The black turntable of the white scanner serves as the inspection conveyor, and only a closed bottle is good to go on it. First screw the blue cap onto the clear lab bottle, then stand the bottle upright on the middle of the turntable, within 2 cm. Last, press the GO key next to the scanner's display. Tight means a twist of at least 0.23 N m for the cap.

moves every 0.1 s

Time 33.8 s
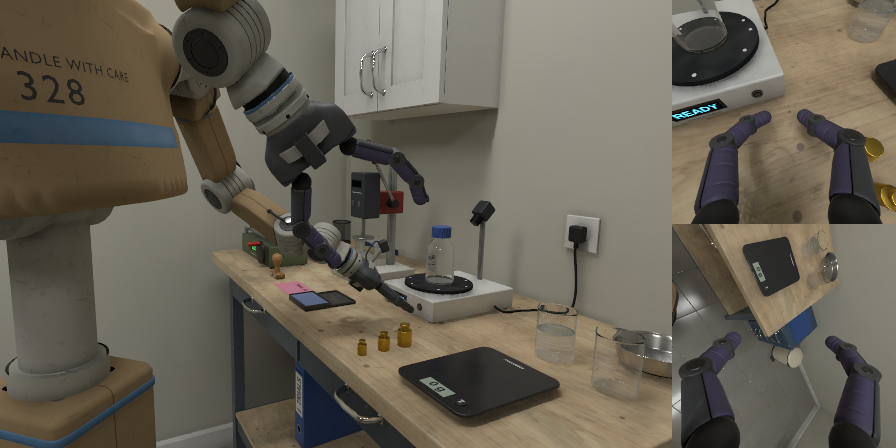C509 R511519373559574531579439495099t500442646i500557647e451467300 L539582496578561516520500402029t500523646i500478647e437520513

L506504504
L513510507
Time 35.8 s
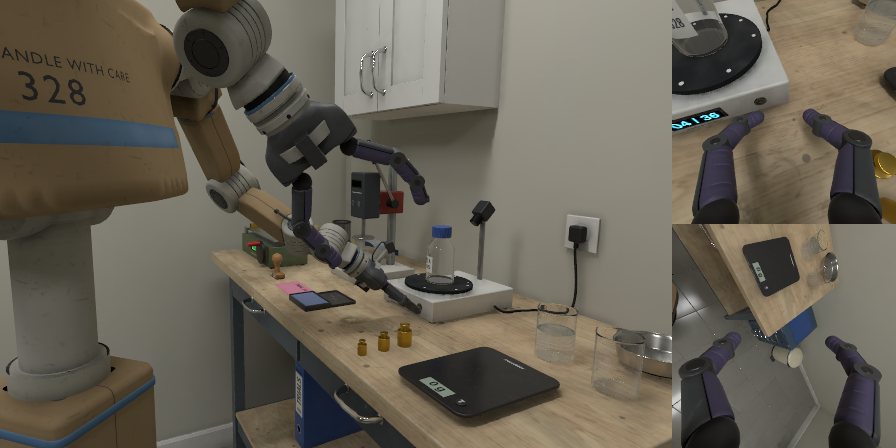C509 R511519373559574531579439495099t500442646i500557647e451467300 L541582498578561516520500402053t500535646i500465647e439520513

L480472489
L486479493
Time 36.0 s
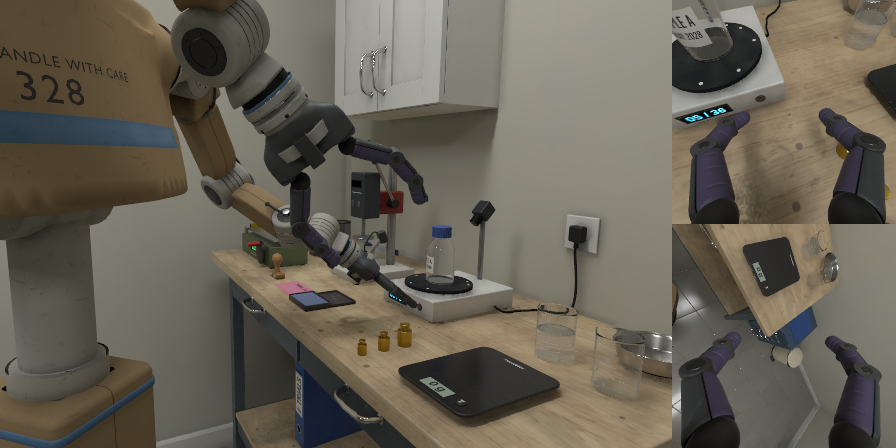C509 R511519373559574531579439495099t500442646i500557647e451467300 L537576496578561516520500402085t500551646i500450647e436518516

L493488496i500495500
hold
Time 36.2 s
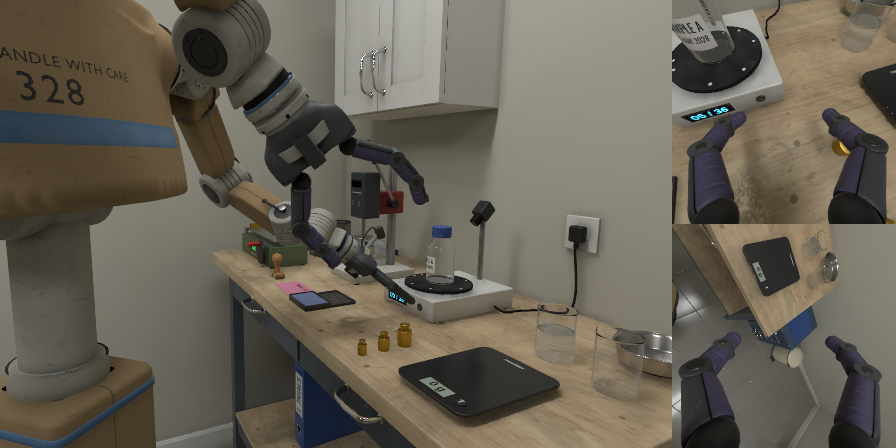C509 R511519373559574531579439495099t500442646i500557647e451467300 L537575495578561516520500402090t500553646i500447647e435517517

hold
hold
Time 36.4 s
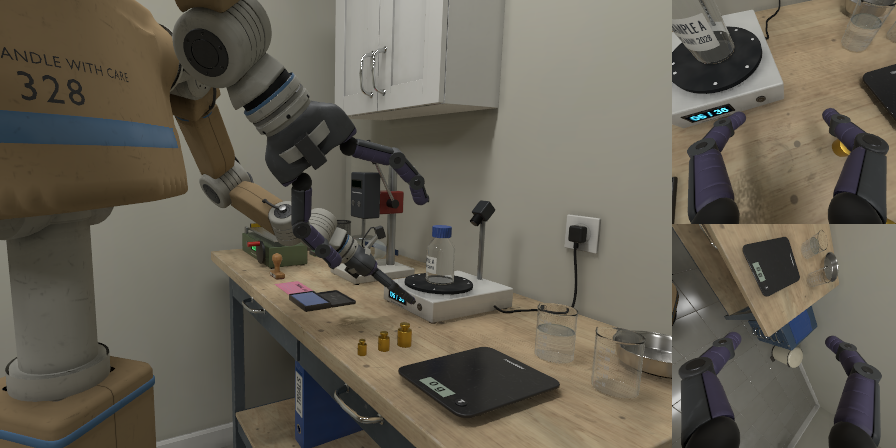C509 R511519373559574531579439495099t500442646i500557647e451467300 L537575495578561516520500402090t500553646i500447647e435517517

hold
hold
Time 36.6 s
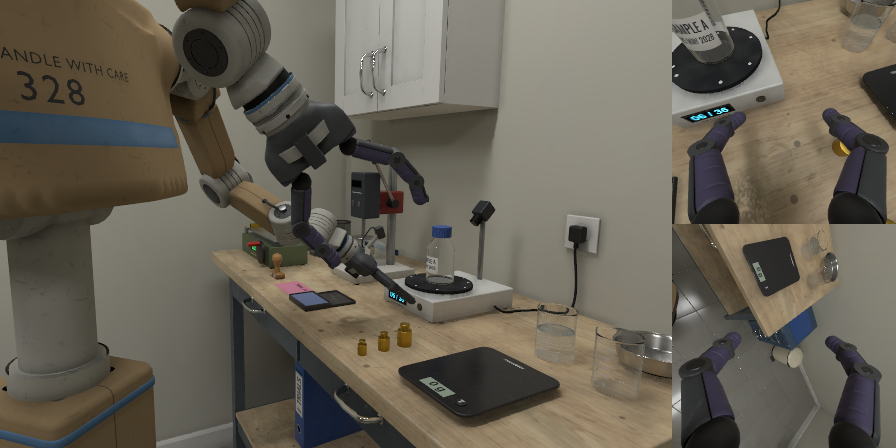C509 R511519373559574531579439495099t500442646i500557647e451467300 L537575495578561516520500402090t500553646i500447647e435517517

L498499499
hold
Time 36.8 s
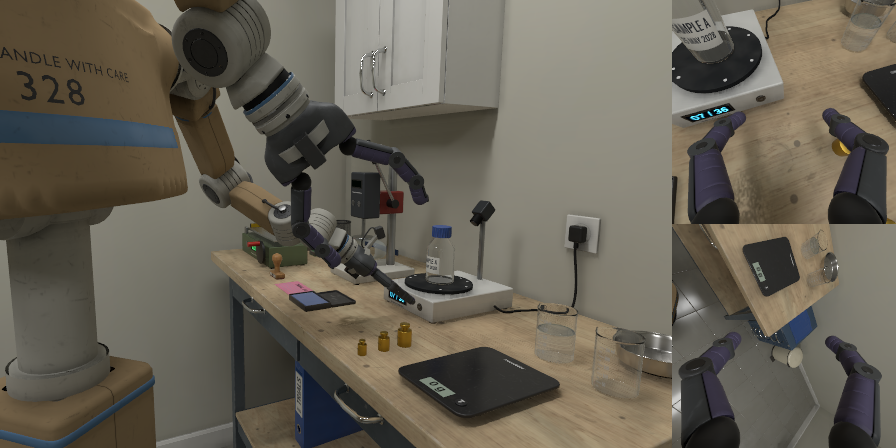C509 R511519373559574531579439495099t500442646i500557647e451467300 L537575495578561516520500402090t500553646i500447647e435517517

hold
hold
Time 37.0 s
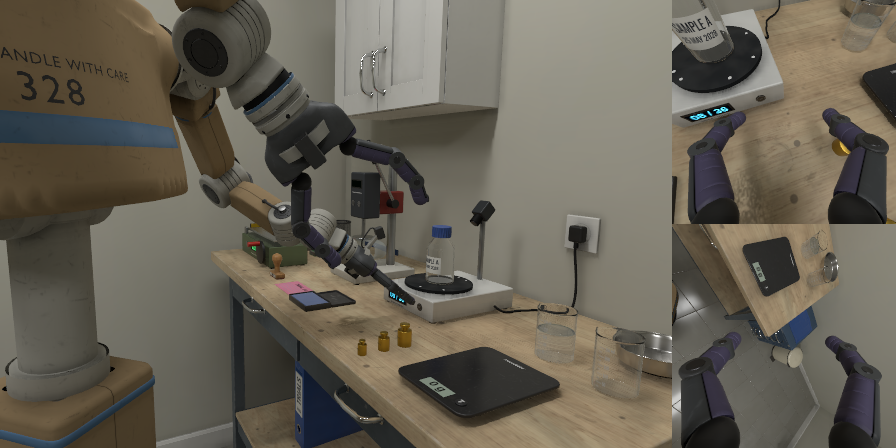C509 R511519373559574531579439495099t500442646i500557647e451467300 L537575495578561516520500402090t500553646i500447647e435517517

hold
hold
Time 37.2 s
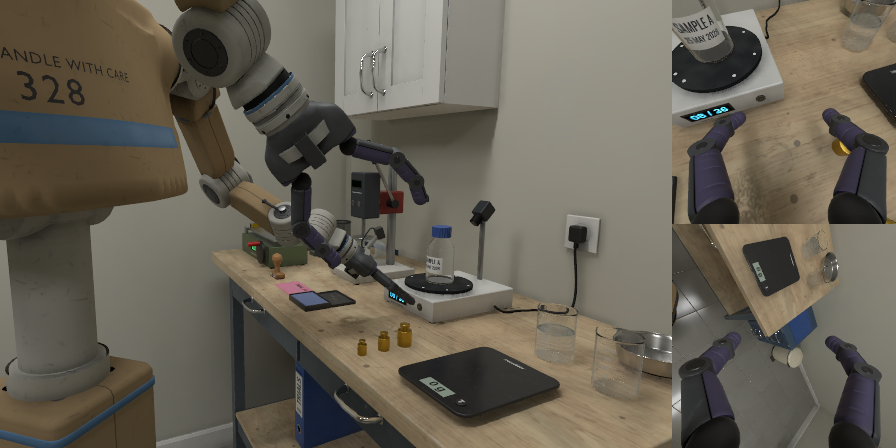C509 R511519373559574531579439495099t500442646i500557647e451467300 L537575495578561516520500402090t500553646i500447647e435517517

hold
hold
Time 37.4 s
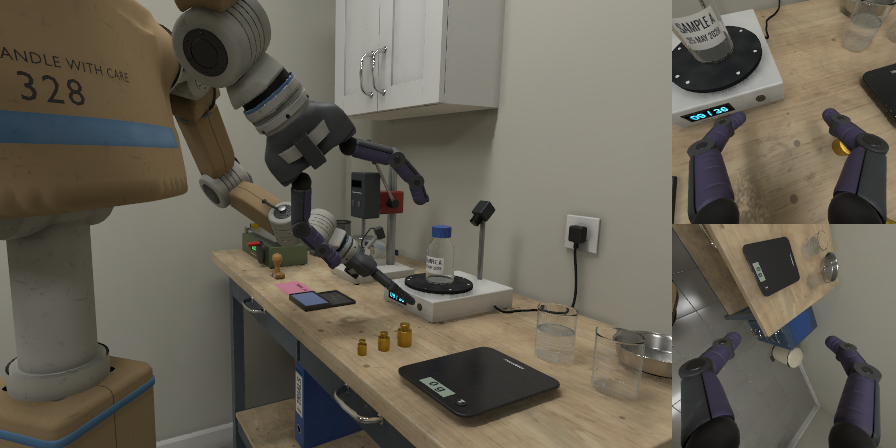C509 R511519373559574531579439495099t500442646i500557647e451467300 L537575495578561516520500402090t500553646i500447647e435517517

hold
hold
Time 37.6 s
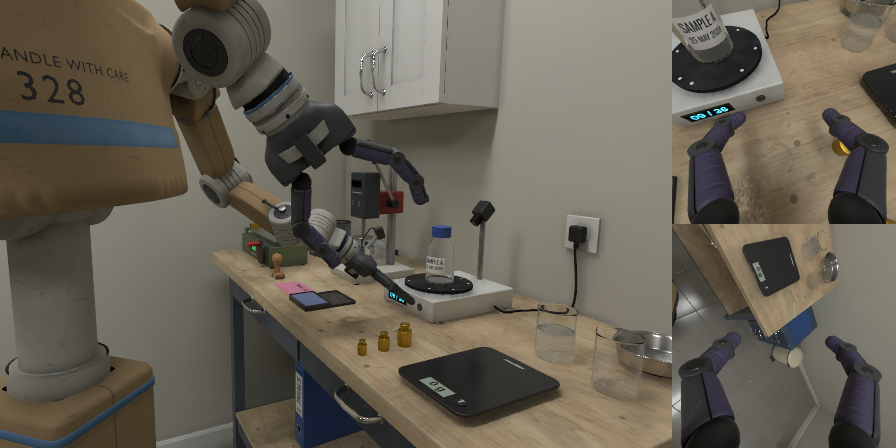C509 R511519373559574531579439495099t500442646i500557647e451467300 L537575495578561516520500402090t500553646i500447647e435517517

hold
hold
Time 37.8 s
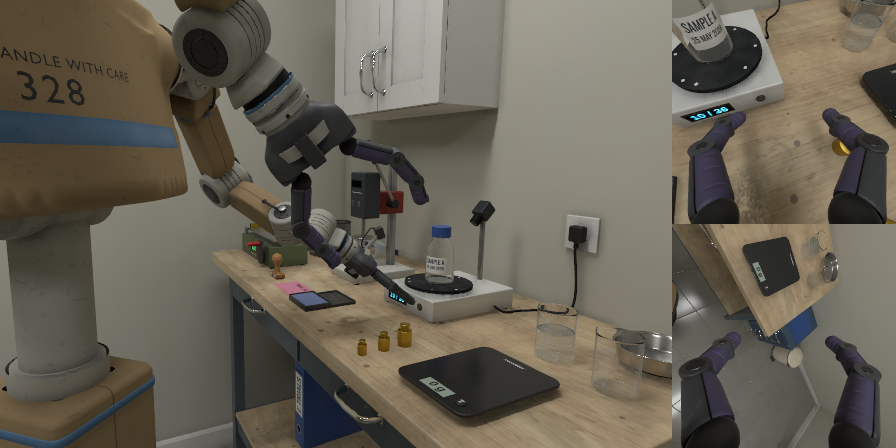C509 R511519373559574531579439495099t500442646i500557647e451467300 L537575495578561516520500402090t500553646i500447647e435517517

hold
hold
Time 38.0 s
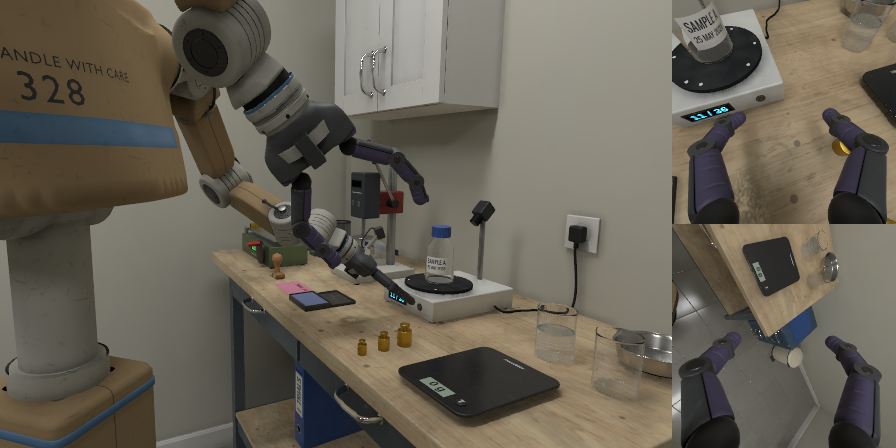C509 R511519373559574531579439495099t500442646i500557647e451467300 L537575495578561516520500402090t500553646i500447647e435517517

hold
hold
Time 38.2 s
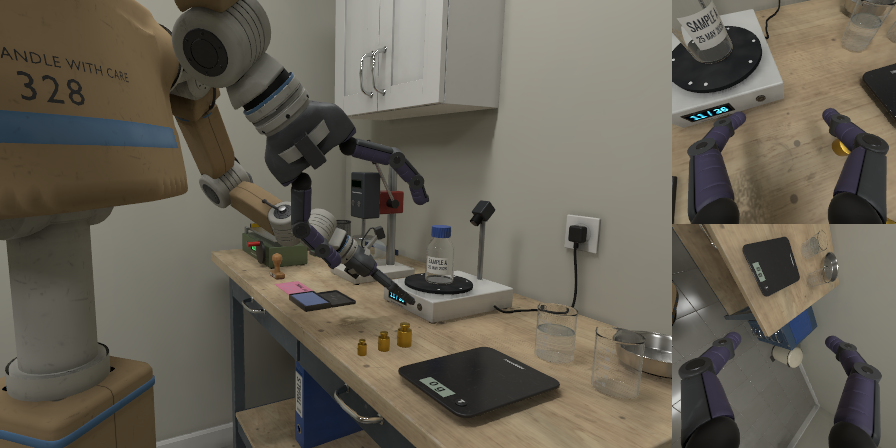C509 R511519373559574531579439495099t500442646i500557647e451467300 L537575495578561516520500402090t500553646i500447647e435517517

hold
